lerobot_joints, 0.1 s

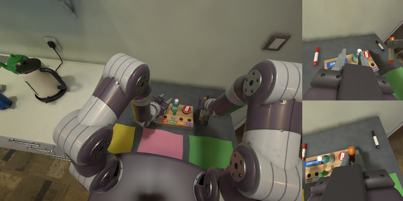R joints 2 9 35 120 1 -27 -1, 476 -205 992, 67 -3 -74, -4 -100 0, 17. L joints -25 15 43 121 0 -63 0, 455 5 1005, 82 -38 -43, -42 -91 0, 39. Torso joints 741. Base. Head 10 55. Camera 13 11 1606, 57 10 -82, 17 -99 0
{"right_j1.pos": 1.8, "right_j2.pos": 9.0, "right_j3.pos": 35.4, "right_j4.pos": 120.2, "right_j5.pos": 1.3, "right_j6.pos": -26.6, "right_j7.pos": -0.7, "right_grip.pos": 18, "left_j1.pos": -25.0, "left_j2.pos": 14.8, "left_j3.pos": 43.4, "left_j4.pos": 120.7, "left_j5.pos": -0.1, "left_j6.pos": -63.2, "left_j7.pos": 0.2, "left_grip.pos": 42, "t1.pos": 740.9, "forward.pos": 0.0, "left.pos": 0.0, "turn_left.pos": 0.0, "pan.pos": 9.5, "tilt.pos": 54.7}

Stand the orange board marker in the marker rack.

{"right_j1.pos": 0.5, "right_j2.pos": 7.3, "right_j3.pos": 41.1, "right_j4.pos": 123.2, "right_j5.pos": 0.5, "right_j6.pos": -42.3, "right_j7.pos": 0.0, "right_grip.pos": 0, "left_j1.pos": -22.3, "left_j2.pos": 12.6, "left_j3.pos": 38.4, "left_j4.pos": 122.5, "left_j5.pos": -0.9, "left_j6.pos": -49.5, "left_j7.pos": 0.5, "left_grip.pos": 45, "t1.pos": 740.9, "forward.pos": 0.0, "left.pos": 0.0, "turn_left.pos": 0.0, "pan.pos": 9.5, "tilt.pos": 54.7}
